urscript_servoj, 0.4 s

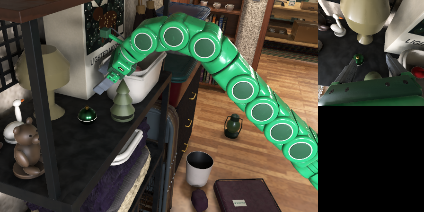R joints -9 18 0 -2 -5 30 164, 917 98 1340, 67 1 -74, 29 -93 25, 84. Camera 522 829 1734, 23 -83 -50, -95 -31 7
servoj([-0.1485, 0.3134, 0.0018, -0.0272, -0.0906, 0.5276, 2.8614])
rq_move(26)

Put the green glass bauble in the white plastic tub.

servoj([-0.1773, 0.3322, -0.0045, -0.0247, -0.0386, 0.5243, 2.8159])
